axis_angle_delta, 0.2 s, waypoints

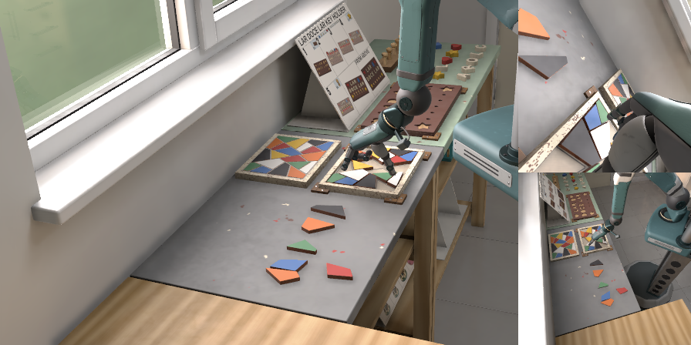R 438 224 50, 20 -16 -97, 66 75 1, 72, tips 15 -12 123, 15 106 124, 6 44 74. Base. Camera -1030 974 866, 85 -28 -44, -34 -94 -8

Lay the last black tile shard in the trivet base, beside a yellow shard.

position: -0.2 0.4 0.2; rotation: 0.21 -0.39 0.90 1.1; gripper: 5.4; thumb: 0.0 1.7 0.2; index: 0.0 -1.2 0.2; middle: 0.0 0.0 0.0
base: 0.0 0.0 0.0
